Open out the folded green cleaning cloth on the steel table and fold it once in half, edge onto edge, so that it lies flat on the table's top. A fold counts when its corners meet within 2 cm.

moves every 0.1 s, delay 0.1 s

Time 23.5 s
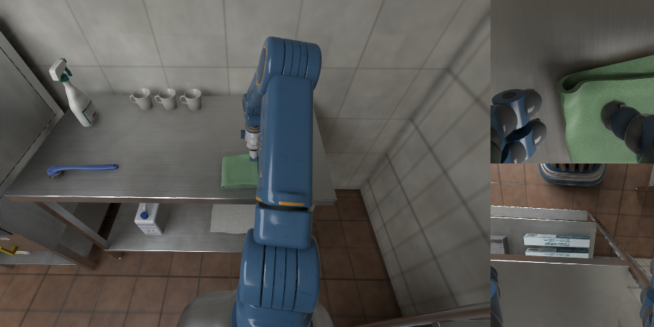C552 R595633227500600499504501600115t500428616i515570617m485570617e549529193 L504671393498600499499499400045t500535616i515467617m485467618e514559343

L499510500t500483494i500513496m500514496
L500510500t500498500i500503500m500502500
L500510499t500495499i500505499m500505499
L500506499t500506503i500497502m500496502
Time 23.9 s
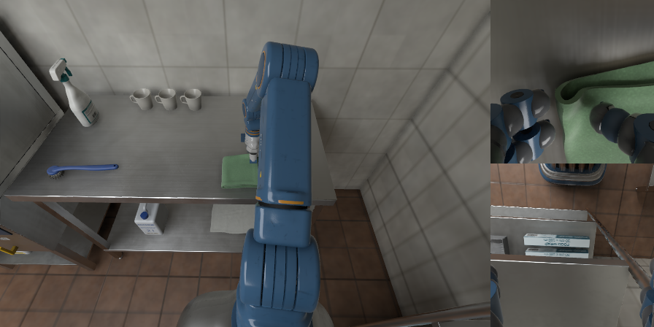C552 R595633227500600499504501600115t500428616i515570617m485570617e549529193 L504676393498600499499499400029t500525614i515474616m485475616e514562345

hold
Lt500506502
hold
Lt500504501
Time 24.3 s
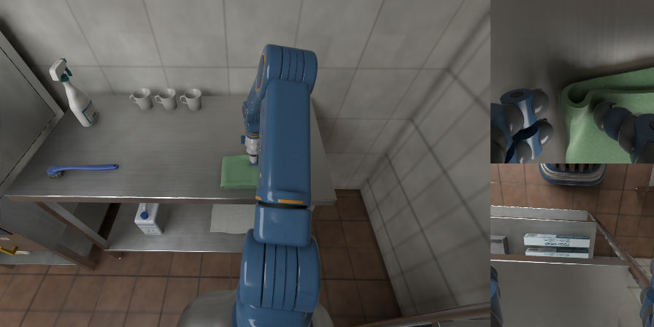C552 R595633227500600499504501600115t500428616i515570617m485570617e549529193 L504676393498600499499499400034t500529616i515472617m485472617e514562345

hold
Lt500498500i500503500m500503500
Lt500495500i500505500m500505500
hold
Lt500495500i500505500m500505500
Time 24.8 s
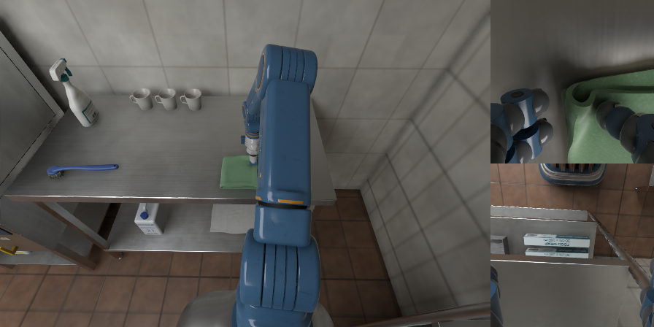C552 R595633227500600499504501600115t500428616i515570617m485570617e549529193 L504676393498600499499499400032t500529616i515475617m485474618e514562345

Lt500495500i500505500m500505500
Lt500494500i500505500m500505500
Lt500494500i500505500m500506500
Lt500494500i500505500m500506500
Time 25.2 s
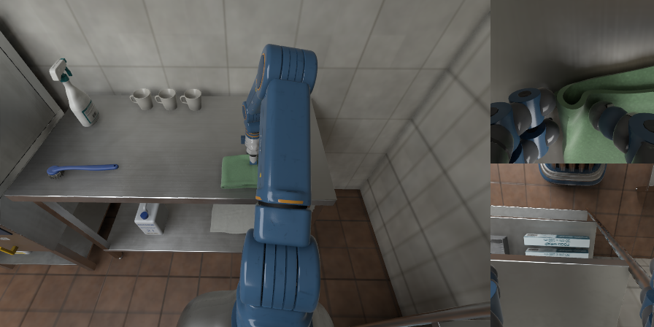C552 R595633227500600499504501600115t500428616i515570617m485570617e549529193 L504676393498600499499499400021t500523616i515479618m485479618e514562345

Lt500494500i500505500m500506500
Lt500494500i500506500m500506500
Lt500494500i500507502m500507503
Lt500494499i500507502m500508501
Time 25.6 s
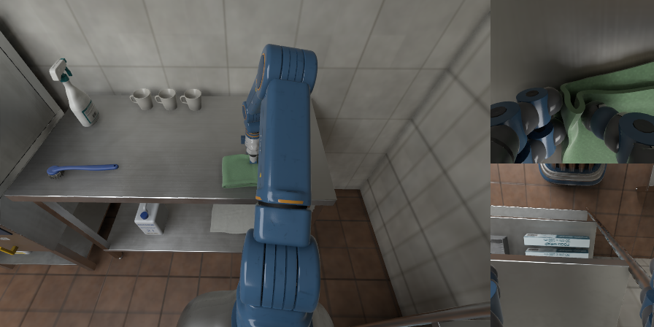C552 R595633227500600499504501600115t500428616i515570617m485570617e549529193 L504676393498600499499499400009t500516617i515485619m485485620e514562345

Lt500494499i500508500m500508499
Lt500494500m500508497
Lt500496499i500506498m500504498
Lt500499499m501500500
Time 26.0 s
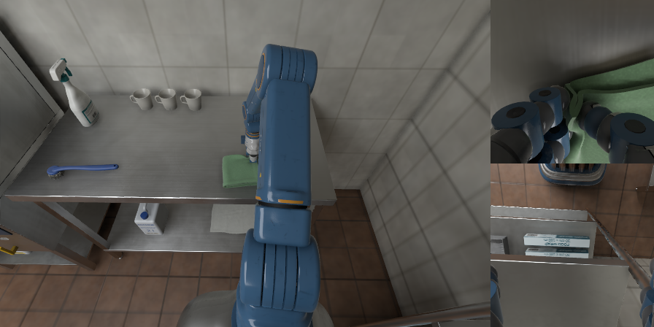C552 R595633227500600499504501600115t500428616i515570617m485570617e549529193 L504676393498600499499499400001t500514618i515490620m483491620e514562345

Lt500499498
hold
hold
Lt500496498i501500500m501501500
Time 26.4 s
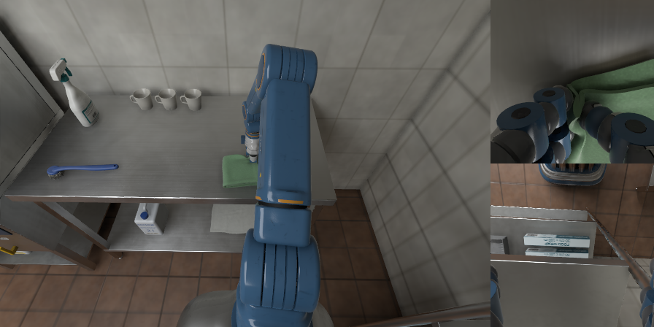C552 R595633227500600499504501600115t500428616i515570617m485570617e549529193 L504676393498600499499499400000t500514617i515491620m484491620e514562345

Lt500493497i500502499m501503499
Lt500491496i500504498m501505498
hold
Lt500492496
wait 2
L499498500500501499500
L499495500
L498491500501500498500
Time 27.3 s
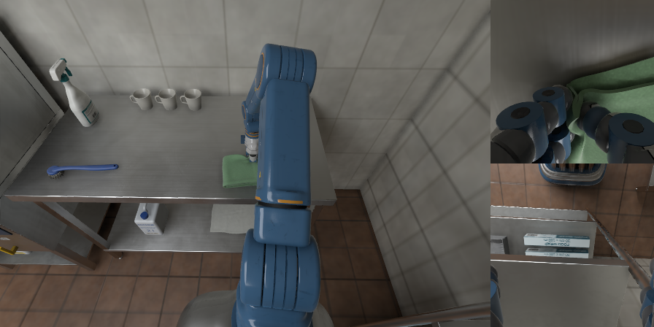C552 R595633227500600499504501600115t500428616i515570617m485570617e549529193 L504674393500600500498500400000t500513617i516491620m483492620e514561344

L498488500501500497500
L496486500500500497500
L495485500500500497500
L494485500500500497500
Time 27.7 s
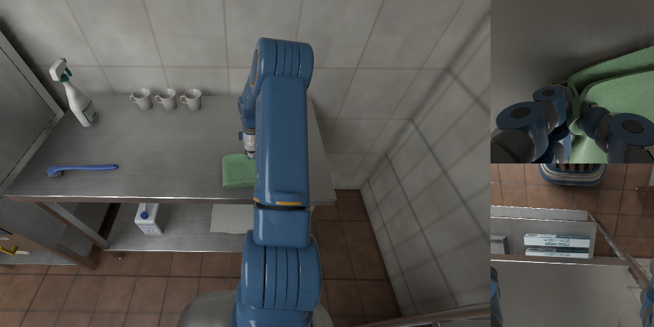C552 R595633227500600499504501600115t500428616i515570617m485570617e549529193 L502669393504600500498500400000t500513617i516491620m483492620e511557342

L492484500499500497500
L490485500500500497500
L489486500500500497500
L488488500500500497500
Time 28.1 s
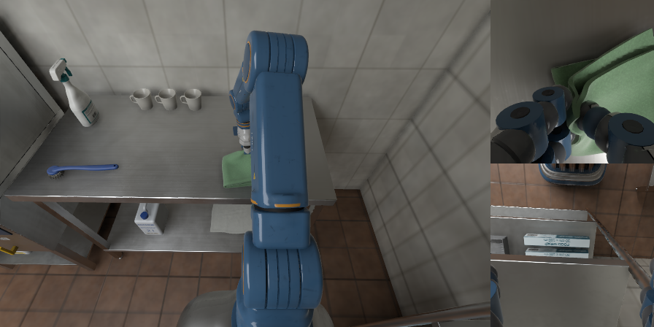C552 R595633227500600499504501600115t500428616i515570617m485570617e549529193 L497662393509600500498500400000t500513617i516491620m483492620e507554340

L487489500500500497500
L486490500501500496500
L486491500502500496500
L487492500501500497500
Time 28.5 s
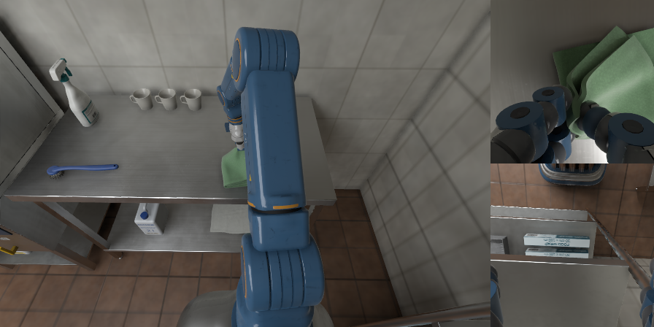C552 R595633227500600499504501600115t500428616i515570617m485570617e549529193 L492658393513599502498502400000t500513617i516491620m483492620e502552338

L488494500501500498500
L490496500501500498500
L493497500
hold
